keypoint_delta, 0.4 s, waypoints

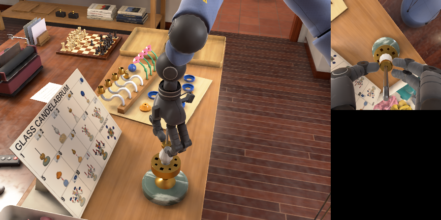R 25 676 740, -1 100 0, 54 0 -84, 29, tips 0 -27 159, 15 24 160, -15 25 161. Base. Camera 861, 2 59 80, 100 -3 0

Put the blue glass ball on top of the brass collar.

R500360505486500509514500488t500492500i500509500m500509499 B500500500
